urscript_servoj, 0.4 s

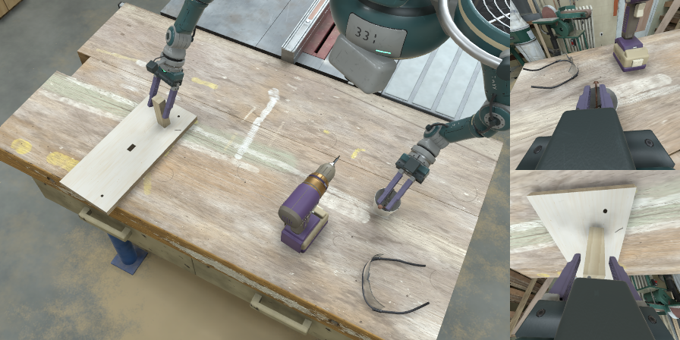R joints 25 72 -98 50 -139 -18 68, 230 -555 95, 48 -13 -87, 26 97 0, 55. L joints 3 32 -101 68 -81 -70 141, 203 145 64, 88 -24 -41, -26 -97 0, 16. Torso joints 837. Camera 994 187 1300, -49 -27 -83, -47 88 -1
servoj([0.4349, 1.2622, -1.7182, 0.8806, -2.4260, -0.3175, 1.1794]) # right
rq_move(79) # right
servoj([0.0573, 0.5581, -1.7649, 1.1825, -1.4198, -1.2140, 2.4649]) # left
rq_move(202) # left
set_torso([0.837])

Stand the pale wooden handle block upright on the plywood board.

servoj([0.3954, 1.5727, -1.6115, 1.3052, -2.2861, -0.2026, 0.9729]) # right
servoj([0.0189, 0.7019, -1.7664, 1.4766, -1.4104, -1.2663, 2.3042]) # left
rq_move(200) # left
